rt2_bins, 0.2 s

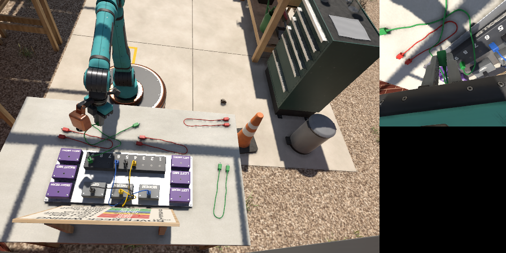R 662 109 1003, 22 -9 -97, 39 92 0, 16. Camera 1151 457 1889, -53 4 -85, -15 98 14

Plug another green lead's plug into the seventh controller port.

0 159 137 132 115 90 157 254
